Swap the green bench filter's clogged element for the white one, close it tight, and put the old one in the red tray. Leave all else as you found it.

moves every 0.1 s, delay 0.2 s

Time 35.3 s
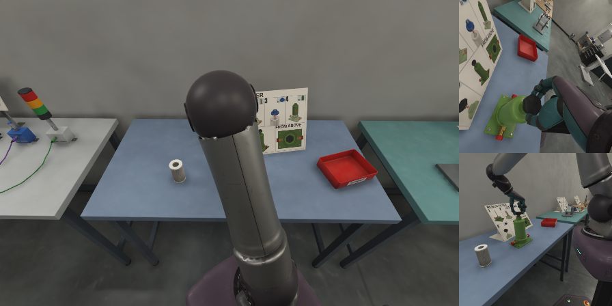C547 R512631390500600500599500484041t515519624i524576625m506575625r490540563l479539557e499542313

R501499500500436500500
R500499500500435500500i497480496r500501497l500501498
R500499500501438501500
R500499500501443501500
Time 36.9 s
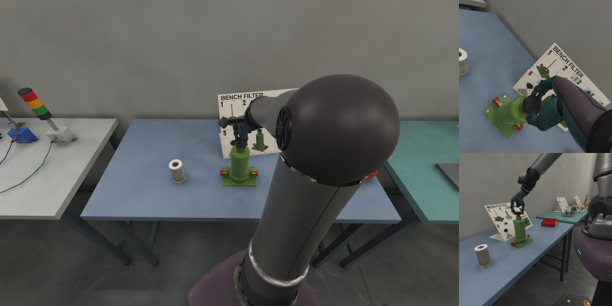C547 R512631390501600500468500595041t514519624i524576625m506575625r490543556l478541551e525532290

R499500499500438501500
R499500499500435501500
R499500499499433500500
R500500498499433500500
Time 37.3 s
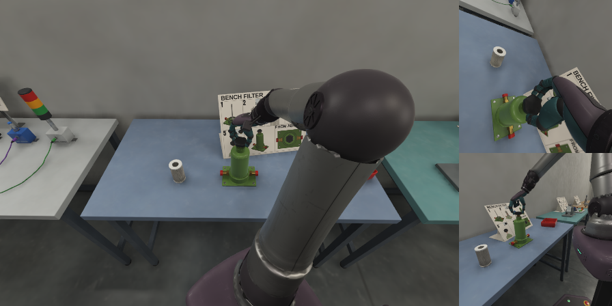C547 R512631390500600500421500561041t514519624i524576625m506575625r490543556l478541551e536536300

R500500498499433500500
R500500498499443500500
R501500498499457499500t503535489i498483496m500485495
R501500498500474499500t501517497i499492499m500493499
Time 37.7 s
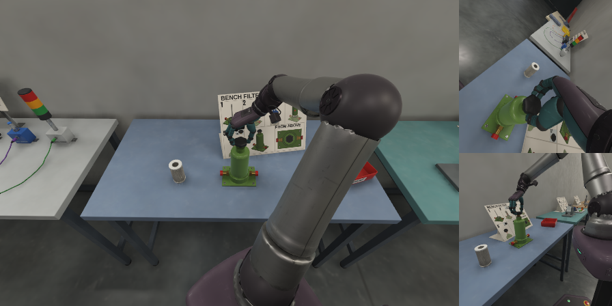C547 R511631390500600500401500489041t515518624i524575625m506574625r490543556l478541551e548545316

R501500498500487499500t500499500i500501500m500501500
Rt500497500i500502500m500502500
R501500498t500496500i500504500m500504500
Rt500489499i500510500m500511500r500499502l500499502
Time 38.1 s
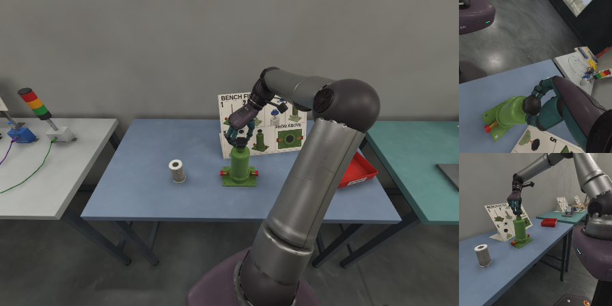C547 R512631390500600500412500452043t515517624i524576626m506575625r490543556l478541551e549551325

Rt500491500i500508500m501512500r500498506l501498505
Rt500496500i500503500m501505500r500499505l500499504
Rm500499500r500499503
R500499499500511500500t500502500m500497500r500498503l500500502
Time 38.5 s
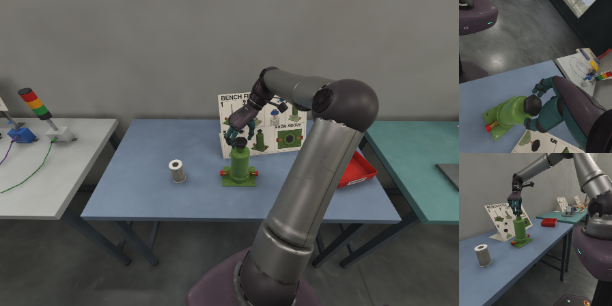C547 R512631390500600500413500451062t515508624i524585626m506586625r490542558l478540553e549551325

R500499499500526500500r500498504
R500499498500545500500
R500499498500558500500l501500502
R500499498500566500500r500501501
